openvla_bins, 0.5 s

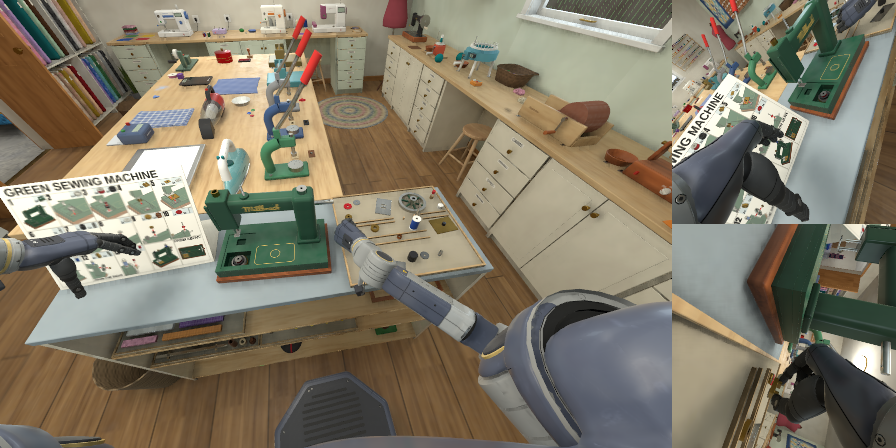R 58 23 730, 34 -28 90, -92 -30 26, 8, tips 15 30 124, 15 61 125, 6 44 68, -10 41 60, -21 41 55. L -508 104 501, 0 64 77, -45 68 -58, 96, tips 15 12 123, 21 -106 124, 4 -106 125, -13 -107 122, -28 -104 102. Base. Head -11 50. Camera 625, 0 -64 -76

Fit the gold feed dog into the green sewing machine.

109 143 76 128 122 121 0 128 129 128 128 127 128 128 128 128 128 128 128 128 128 128 128 128 128 128 128 128 255 128 128 128 128 128 128 128 128 128 128 128 128 128 128 128 128 128 128 128 128
